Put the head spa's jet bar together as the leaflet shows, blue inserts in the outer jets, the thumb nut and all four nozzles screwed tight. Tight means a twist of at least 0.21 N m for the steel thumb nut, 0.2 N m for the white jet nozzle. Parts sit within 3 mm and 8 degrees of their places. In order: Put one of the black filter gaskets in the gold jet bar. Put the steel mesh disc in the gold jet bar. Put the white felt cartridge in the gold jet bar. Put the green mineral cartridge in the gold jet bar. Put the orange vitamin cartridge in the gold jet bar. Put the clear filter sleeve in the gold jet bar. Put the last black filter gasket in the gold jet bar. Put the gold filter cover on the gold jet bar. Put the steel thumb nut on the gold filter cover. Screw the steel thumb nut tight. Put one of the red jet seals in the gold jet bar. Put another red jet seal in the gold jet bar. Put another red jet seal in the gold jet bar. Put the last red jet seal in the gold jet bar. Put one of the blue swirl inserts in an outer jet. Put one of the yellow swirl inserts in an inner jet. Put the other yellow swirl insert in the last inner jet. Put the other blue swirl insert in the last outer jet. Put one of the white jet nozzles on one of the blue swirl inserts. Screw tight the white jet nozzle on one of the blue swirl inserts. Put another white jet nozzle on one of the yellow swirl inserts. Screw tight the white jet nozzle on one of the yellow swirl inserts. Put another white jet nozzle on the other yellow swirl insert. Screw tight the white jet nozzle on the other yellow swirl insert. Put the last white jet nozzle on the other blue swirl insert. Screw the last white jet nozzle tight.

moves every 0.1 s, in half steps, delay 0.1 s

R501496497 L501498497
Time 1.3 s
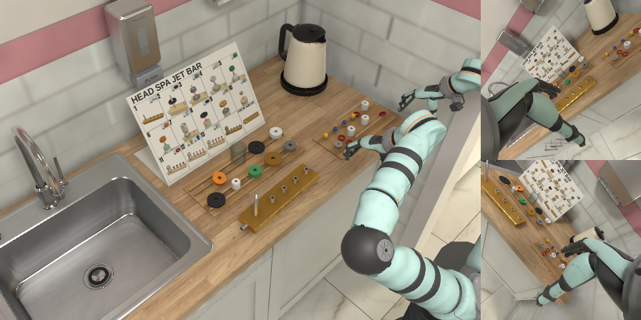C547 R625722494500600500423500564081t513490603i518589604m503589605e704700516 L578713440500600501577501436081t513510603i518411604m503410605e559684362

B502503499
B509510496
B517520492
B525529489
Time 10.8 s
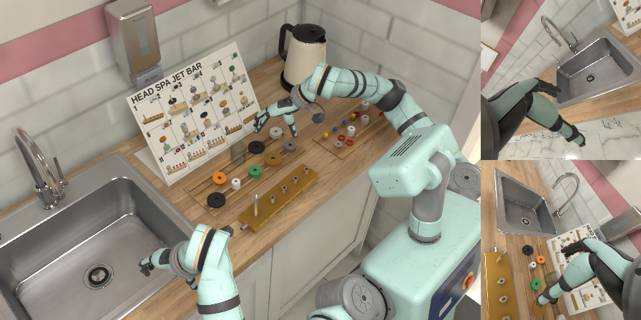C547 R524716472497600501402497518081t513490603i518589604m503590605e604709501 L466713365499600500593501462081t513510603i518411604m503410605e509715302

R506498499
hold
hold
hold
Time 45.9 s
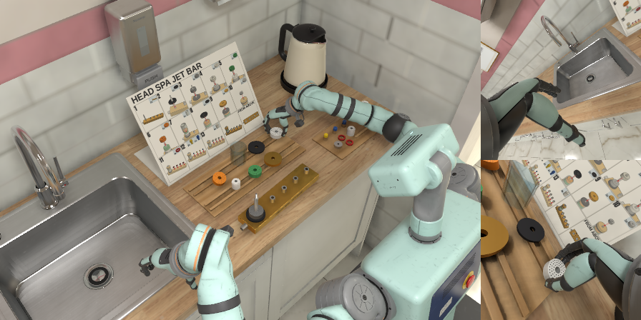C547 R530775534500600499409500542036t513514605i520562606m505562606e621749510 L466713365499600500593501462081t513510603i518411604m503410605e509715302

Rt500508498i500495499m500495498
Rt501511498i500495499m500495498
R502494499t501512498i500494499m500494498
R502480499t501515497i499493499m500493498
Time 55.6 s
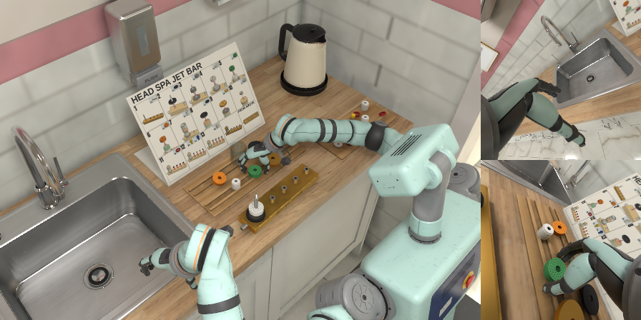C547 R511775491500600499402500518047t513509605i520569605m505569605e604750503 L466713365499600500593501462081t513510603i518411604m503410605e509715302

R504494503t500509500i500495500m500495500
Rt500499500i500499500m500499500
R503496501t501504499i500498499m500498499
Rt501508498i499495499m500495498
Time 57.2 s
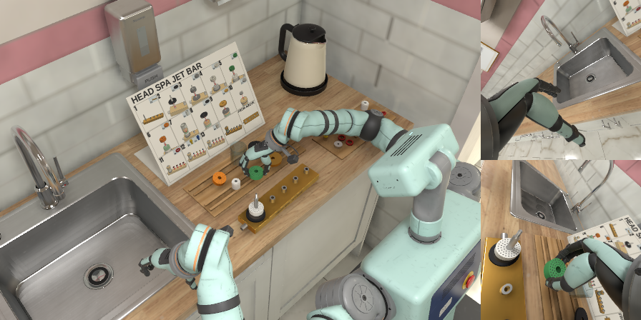C547 R511752468500600499400500504033t513515604i520560605m505561605e596735499 L466713365499600500593501462081t513510603i518411604m503410605e509715302

R500448431500486500500
R504458442498488501500
R505472456498492501500
R503484469500496500500
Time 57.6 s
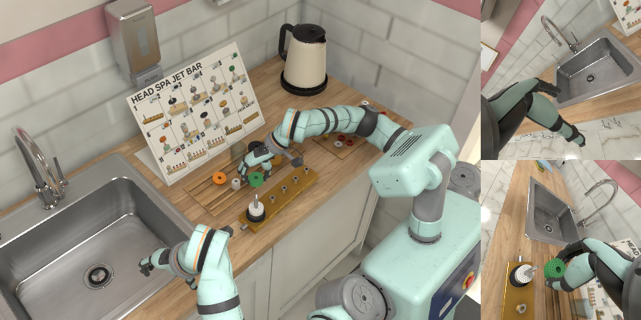C547 R511740451500600499400500493033t513515605i520560605m505561605e589725493 L466713365499600500593501462081t513510603i518411604m503410605e509715302

R504500482500498500500
R505512493e494520497
R504510500e497520499
hold
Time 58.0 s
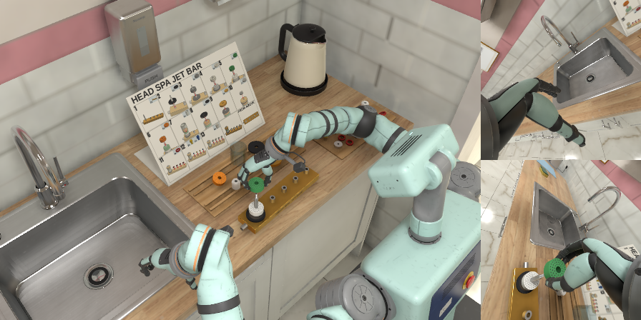C547 R511741448500600499400500492033t513515605i520560605m505561605e588726492 L466713365499600500593501462081t513510603i518411604m503410605e509715302

hold
hold
hold
Rt500517497
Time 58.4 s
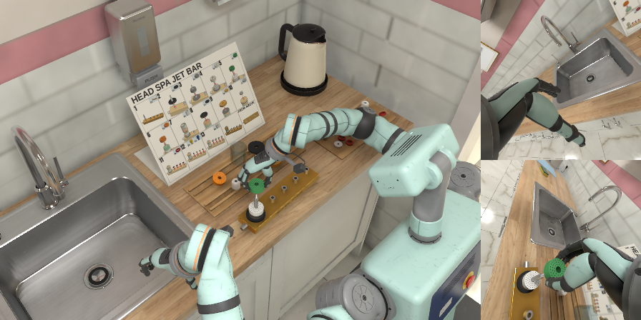C547 R511742448500600499400500492033t513515605i520560605m505561605e588727492 L466713365499600500593501462081t513510603i518411604m503410605e509715302

hold
hold
hold
R502512499
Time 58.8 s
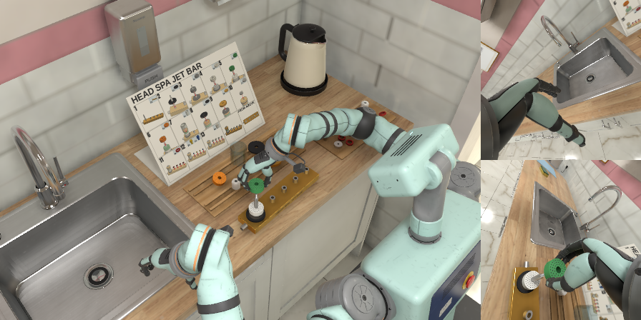C547 R511742448500600499400500492033t512515605i520560605m505561605e588727492 L466713365499600500593501462081t513510603i518411604m503410605e509715302

R501528497
R503528498
R506522499
R506520499
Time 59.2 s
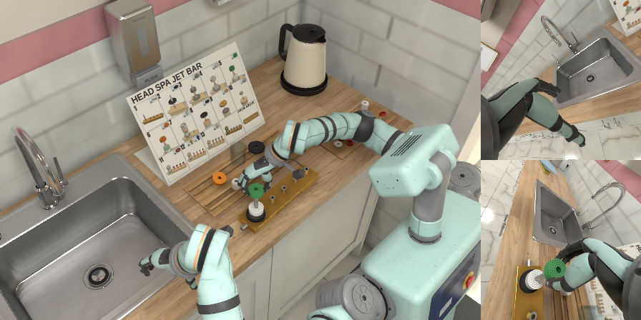C547 R511747448500600499400500492033t512515605i520560605m505561605e588730493 L466713365499600500593501462081t513510603i518411604m503410605e509715302

R504522500
R503522501
R503524501
R504532500
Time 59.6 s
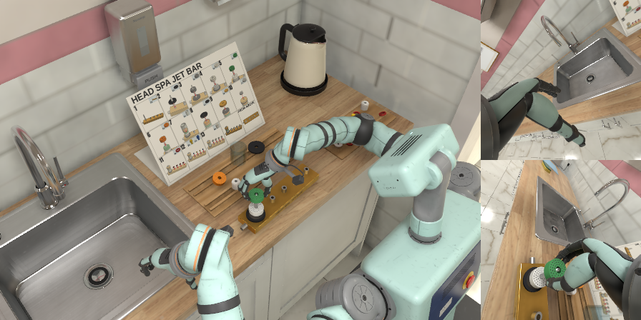C547 R511754448500600499400500492033t512515605i520560605m505561605e589735494 L466713365499600500593501462081t513510603i518411604m503410605e509715302

R503538498
R502536499
R502528499
R503514501
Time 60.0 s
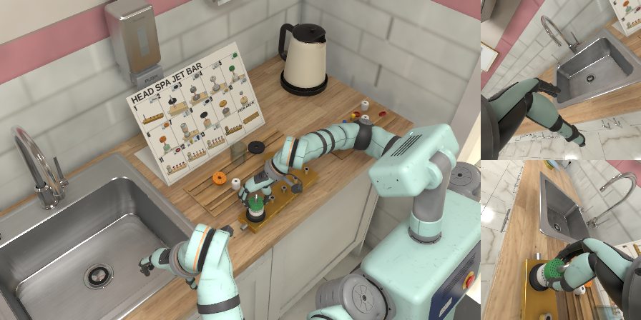C547 R511761448500600499400500492033t512515605i520560605m505561605e589739494 L466713365499600500593501462081t513510603i518411604m503410605e509715302

hold
hold
R503500498
R503502501t501513497i500495499m500494498
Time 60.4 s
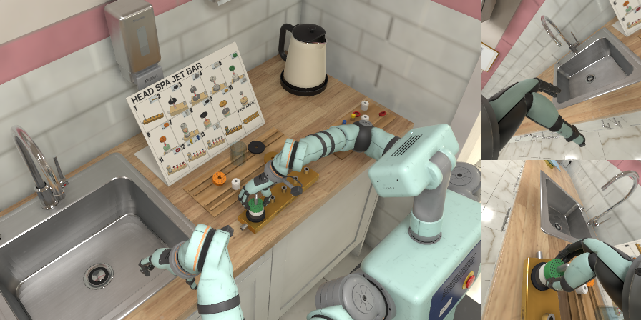C547 R511763448500600499400500492033t512515605i520560605m505561605e590741494 L466713365499600500593501462081t513510603i518411604m503410605e509715302

R503500501t500504500i500498500m500498500
Rt500499500i500501500m500501500
Rt500499500i499501500m500501500
Rt500498500i500502500m500502500
R503498501t500498500i500503500m500502500
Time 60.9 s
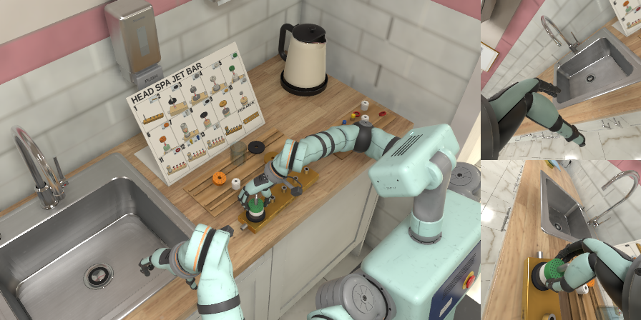C547 R511763448500600499400500492036t512513605i520561605m505562605e590741494 L466713365499600500593501462081t513510603i518411604m503410605e509715302

Rt500495500i500506500m500506500
Rt500492500i500510500m500509500
Rt501494500i500508500
Rt501497500
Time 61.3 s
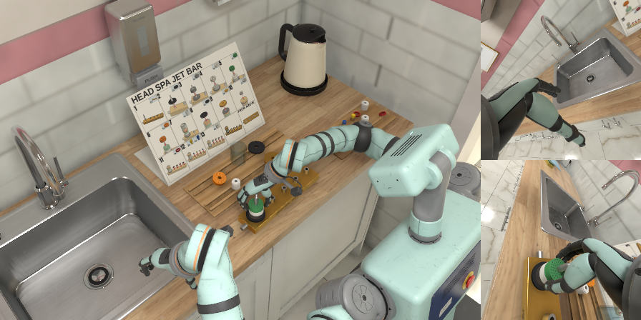C547 R511763448500600499400500492047t512509605i520568605m505568606e590741494 L466713365499600500593501462081t513510603i518411604m503410605e509715302

R504492500
R504472500
R504448500
R505430502
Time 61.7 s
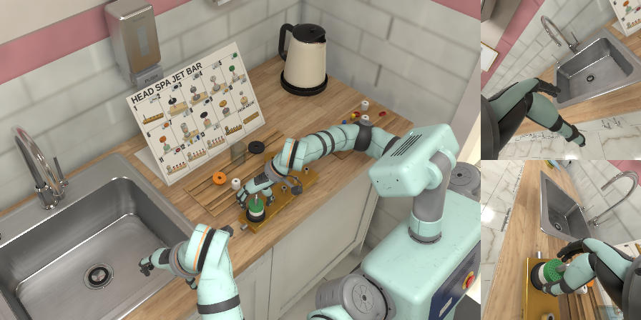C547 R511761448500600499400500492054t513506605i520572605m505572605e590740494 L466713365499600500593501462081t513510603i518411604m503410605e509715302

R503424505i500501500m500501500e493458495
R488444520504496503500
R473474534507492505500i500501500m500501500
R461506549509488508500
